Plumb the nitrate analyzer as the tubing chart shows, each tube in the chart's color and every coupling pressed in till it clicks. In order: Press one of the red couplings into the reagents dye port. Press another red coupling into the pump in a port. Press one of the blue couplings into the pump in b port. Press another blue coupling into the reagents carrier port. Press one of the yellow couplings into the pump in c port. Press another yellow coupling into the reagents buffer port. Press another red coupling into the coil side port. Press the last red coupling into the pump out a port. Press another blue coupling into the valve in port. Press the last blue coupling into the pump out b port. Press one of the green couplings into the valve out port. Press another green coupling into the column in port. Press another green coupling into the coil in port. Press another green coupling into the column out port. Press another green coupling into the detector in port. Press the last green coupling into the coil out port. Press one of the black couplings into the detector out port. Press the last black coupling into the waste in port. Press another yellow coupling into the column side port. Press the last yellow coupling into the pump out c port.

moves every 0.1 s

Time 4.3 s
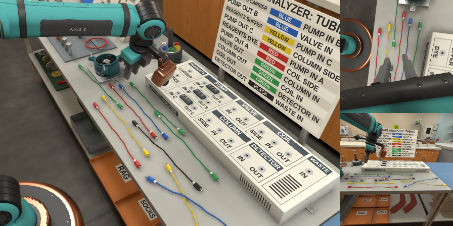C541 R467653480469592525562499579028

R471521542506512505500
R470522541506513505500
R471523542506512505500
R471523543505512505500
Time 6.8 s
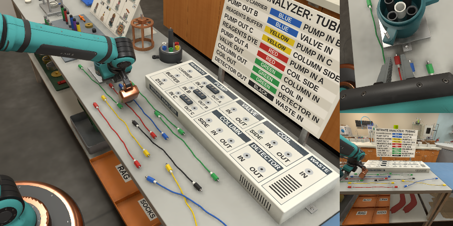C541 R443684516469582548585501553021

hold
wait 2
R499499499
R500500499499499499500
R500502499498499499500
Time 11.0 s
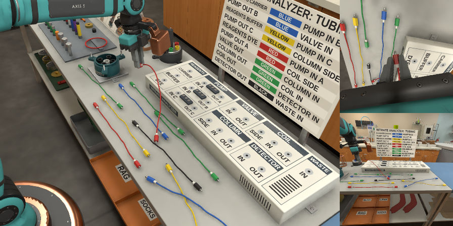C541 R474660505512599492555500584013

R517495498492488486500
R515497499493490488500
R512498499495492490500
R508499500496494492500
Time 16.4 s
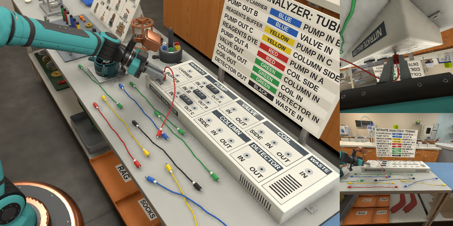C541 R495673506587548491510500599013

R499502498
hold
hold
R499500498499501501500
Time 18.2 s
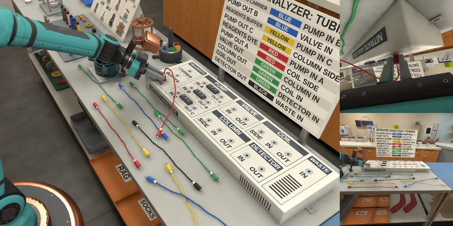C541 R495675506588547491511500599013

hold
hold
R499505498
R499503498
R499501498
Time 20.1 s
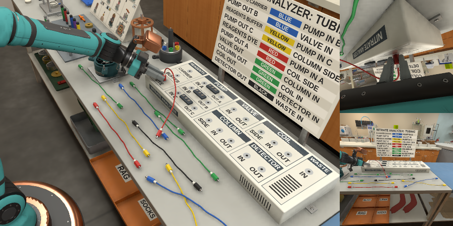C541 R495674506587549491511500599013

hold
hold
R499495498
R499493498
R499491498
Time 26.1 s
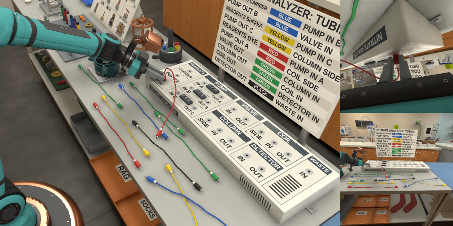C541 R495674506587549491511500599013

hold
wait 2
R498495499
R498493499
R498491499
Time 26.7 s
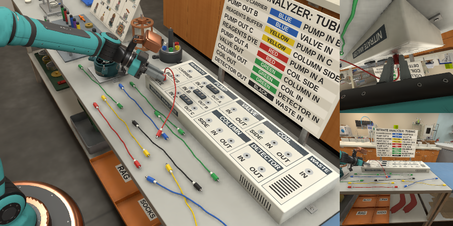C541 R495674506587549491511500599013

R498491499
R498493499
R499496499
hold
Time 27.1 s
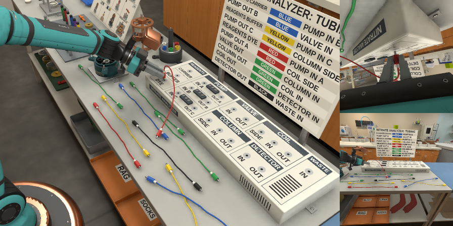C541 R494671506587549490511500599013

hold
R499500499
R499501499
R499503499
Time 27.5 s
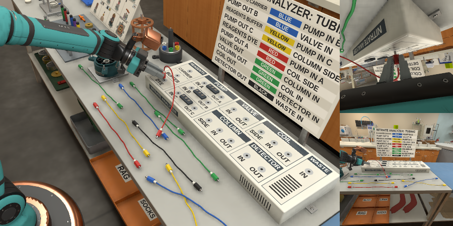C541 R494672506587549490511500599013

R500504499
R500505499
R500504499
R500505499
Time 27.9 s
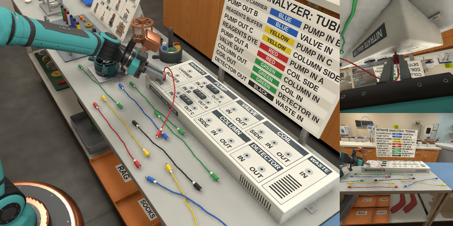C541 R494673506587548491511500599013

R500506499
R500507499
R500507499
R500507499
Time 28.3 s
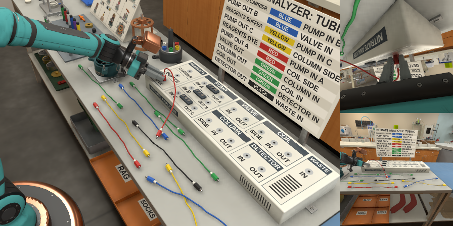C541 R494675506587548490511500599013

R500506499
R500507499
R500508499
hold
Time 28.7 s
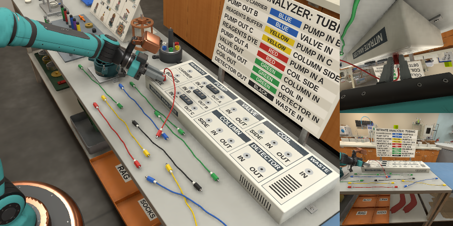C541 R494675506588547490511500599013

hold
hold
hold
hold
R500505498
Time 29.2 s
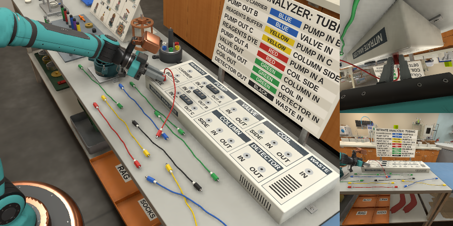C541 R495675506588546490511500599013

R499503499
R499501498
R499499498
R499498498
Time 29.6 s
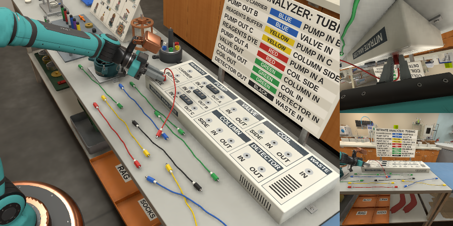C541 R495675506587548490511500599013

R499496499
hold
hold
R499495498
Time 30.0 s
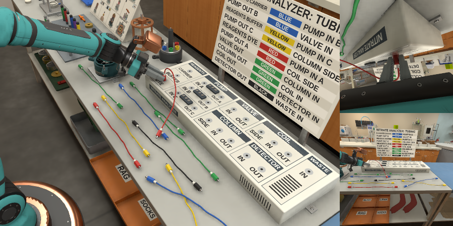C541 R495675506587549490511500599013

hold
hold
hold
hold
R499496498500500499509
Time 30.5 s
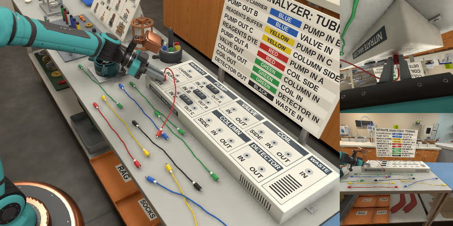C541 R495674506587549491511500599013

hold
R500497499500500499509
hold
R499497499
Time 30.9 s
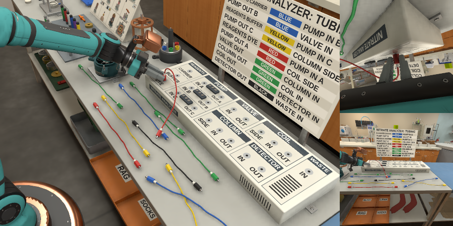C541 R495674506587549491511500599014

hold
R499496499
hold
hold
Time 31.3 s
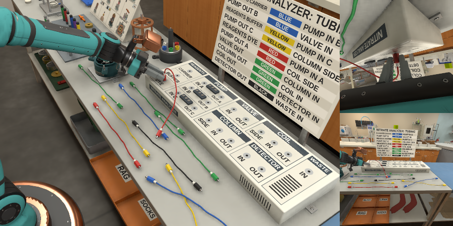C541 R495673506587549491511500599015

hold
R499499500
R499500500
R500501500
R500503500
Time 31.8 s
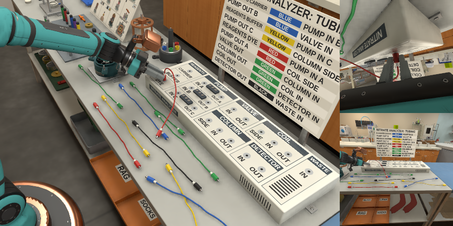C541 R495673506587548491511500599014

hold
hold
hold
hold
R500500499500500501490
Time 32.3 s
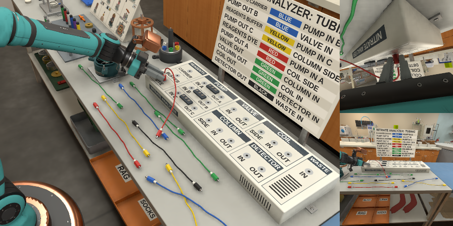C541 R495674506587548491511500599014

hold
hold
hold
R500498499
R500496499
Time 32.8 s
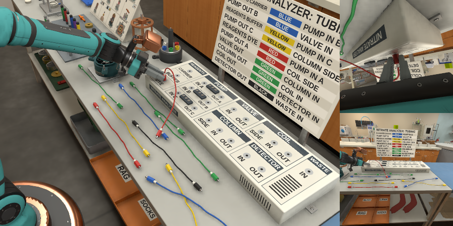C541 R495674506587549491511500599013

R500494498
R499491498
R499489499
R499490499
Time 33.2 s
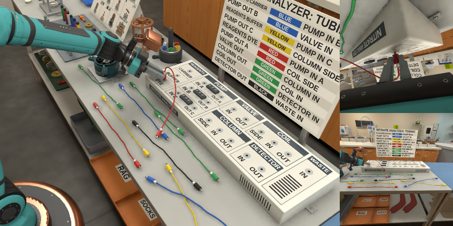C541 R495672506587549491511500599013

R500494499
hold
hold
hold
R499500500
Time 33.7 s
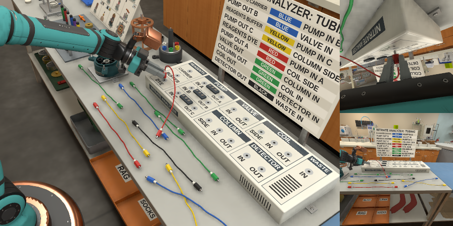C541 R495671506587549491511500599013

R499502500
R499503500
R499504499
R499504499
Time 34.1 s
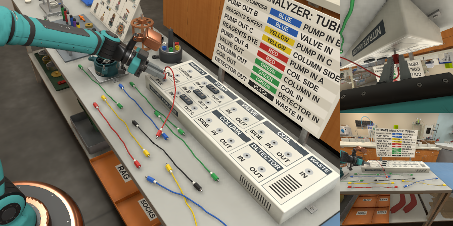C541 R495672506587549491511500599013

R499505499
R499505499
R499506499
R499507499
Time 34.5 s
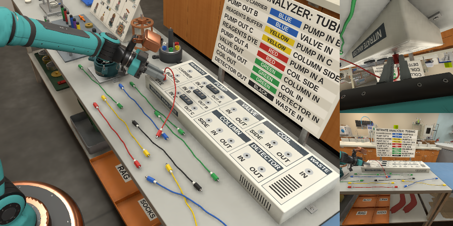C541 R495673506587548491511500599013

R499508499
R499507499
R499506499
hold
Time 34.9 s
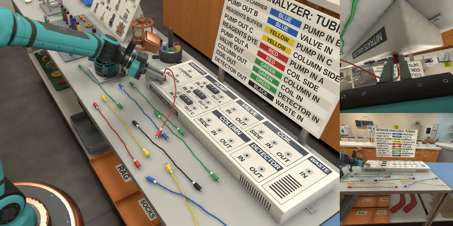C541 R495674506588547491511500599013

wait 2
R500505499
R500504499
R500502499
R500500499
R499499498
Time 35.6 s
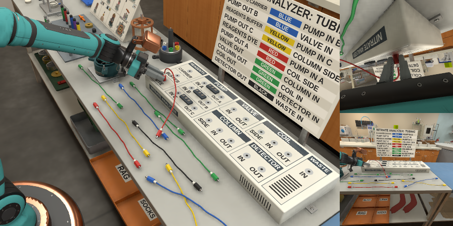C541 R495674506587548491511500599013

R499498498
hold
hold
R499497499
R499497498
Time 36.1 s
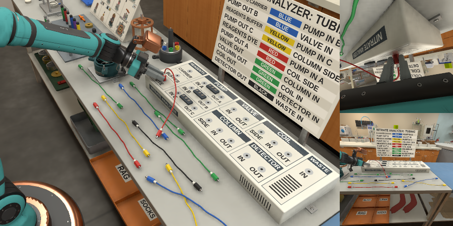C541 R495674506587549491510500599013

hold
hold
R499497498500501500514
R499498499499501499510
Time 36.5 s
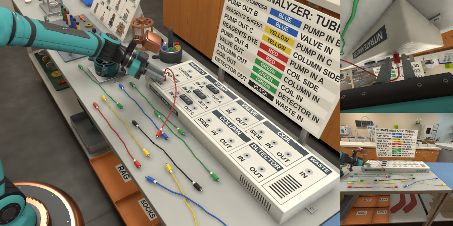C541 R495674506587549491511500599027

hold
R500500500500500500500
hold
hold
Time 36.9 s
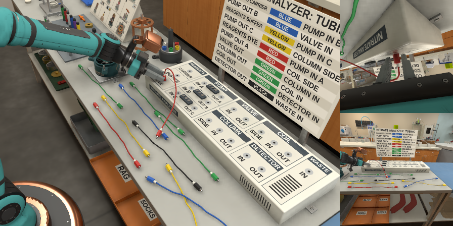C541 R495674506587549490511500599023

hold
hold
R495497500
R490494501
R481488501
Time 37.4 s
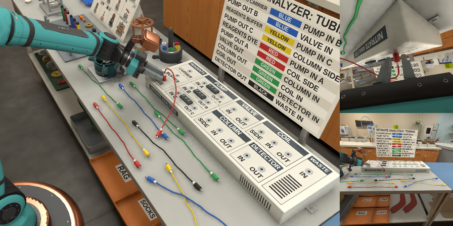C541 R492673507587549491511500599023

R476483499500499500500
R475476492500496504500
R478472484500493508500
R484473480500490512500
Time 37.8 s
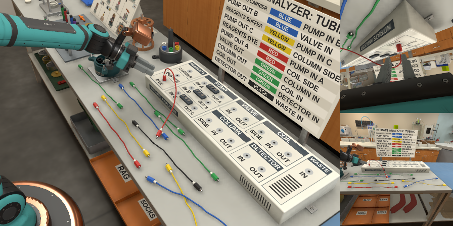C541 R484665503584554495505501600023

R488478481500488513500
R491482484499487514500
R493485486499486514500
R494487486499486515500
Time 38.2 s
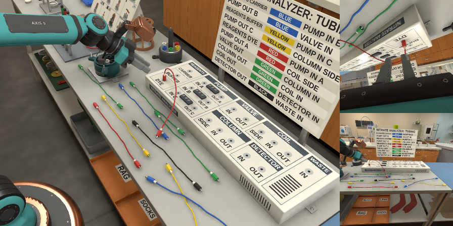C541 R481659497573568508489501599023

R494489485499486514500
R494490484498486514500
R494492484497486513500
R493495482496486513500
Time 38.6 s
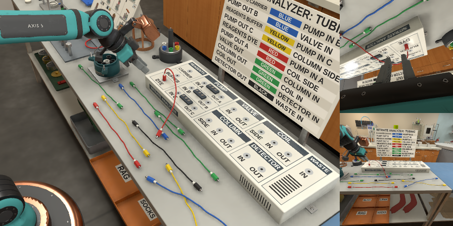C541 R479656492558580517471501596023

R493498480495486513500
R495500477494485512500
R498501476493485512500
R501500475493485511500
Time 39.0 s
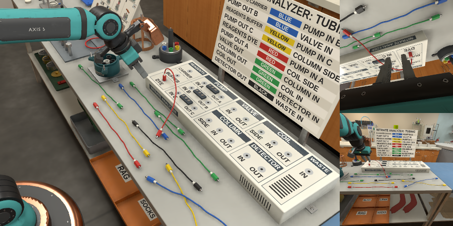C541 R478656483541589520454502589023

R503500474493485511500
R504500472493485511500
R505501471493485510500
R506503470492485510500
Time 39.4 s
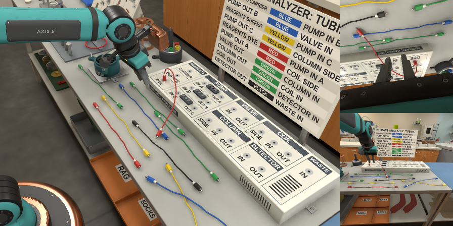C541 R480656473525595518437502578023

R507503468492485510500
R507503467491485510500
R507505467491485510500
R509508467490486509500
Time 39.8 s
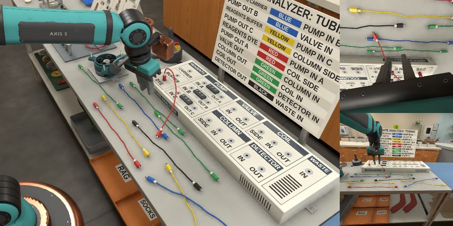C541 R483658462510599512423501564023

R510512467489486509500
R511521467489487508500
R511529468489488507500
R509532473491490505500
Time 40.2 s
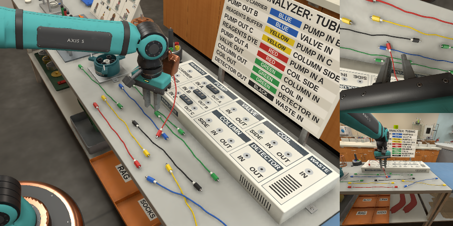C541 R487666450500600499414500550023

R507528479492492504500
R505521485494494502500
R504516490496496501500
R502509494
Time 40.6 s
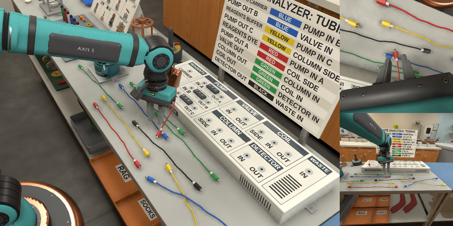C541 R489675445497600493410500544023

R501503497499499500500
hold
R499498500
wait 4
R499499501
hold
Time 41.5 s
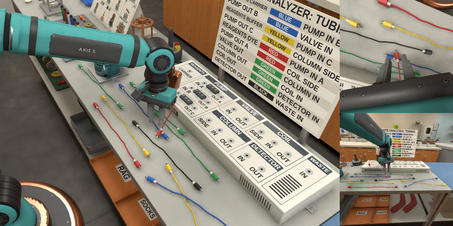C541 R490675444497600492410501543023

hold
hold
R498500499
R498501498501500500500
R499503496502500499500
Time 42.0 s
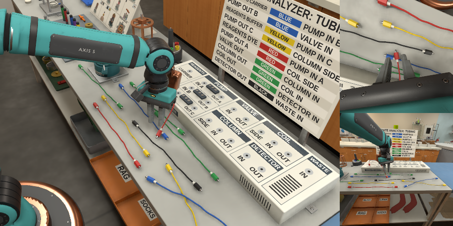C541 R490675444497600492410500543023

R499505495502500499500
R498509494502500499500
R497512494503499499500
R498513495503499498500
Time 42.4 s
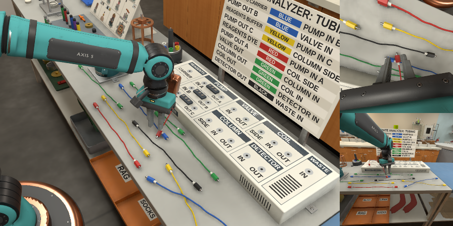C541 R489679442498600495410500543023

R498513496503499498500
R499515497
R499515497
R500515499
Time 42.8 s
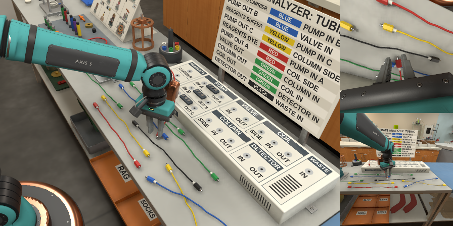C541 R489684441500600498409500542023

R500515501
R501512505498500501500
R503508508497500501500
R503503511495500502500
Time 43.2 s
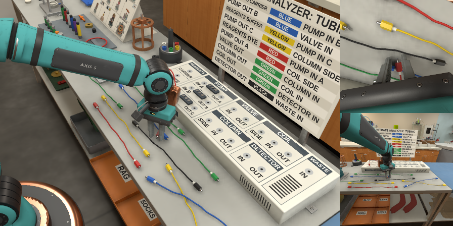C541 R490689442499600496409500542023

R503500511495500502500
R502499510494500502500
R502499507495500502500
R501499504
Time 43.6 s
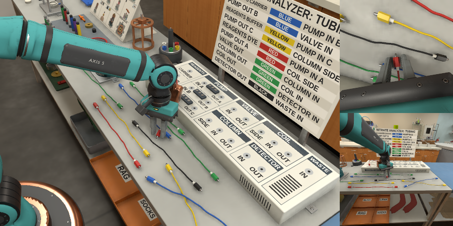C541 R491690446496599489409501542023

R500500502498500501500
hold
R499500500499500501500
hold
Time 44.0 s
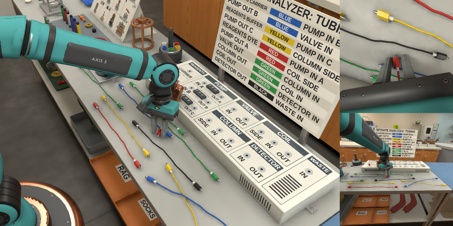C541 R491690446495599488409501543023

hold
hold
R500499502
R501498503
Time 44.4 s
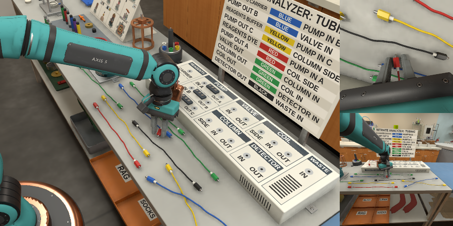C541 R492690447495599488409500542023

R502498504
R502498503
hold
R500499501
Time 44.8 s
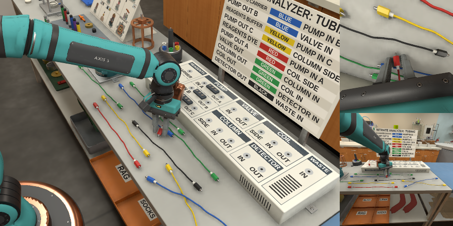C541 R493689448495599487409500542023

hold
hold
hold
hold
R500499501
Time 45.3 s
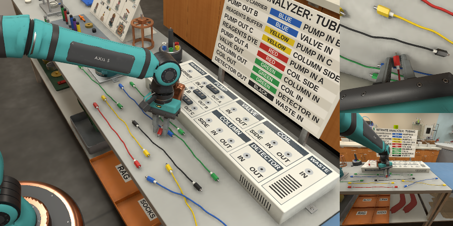C541 R493689448495599487409500542023

R501499502
R502499503
R501499503
R501499503
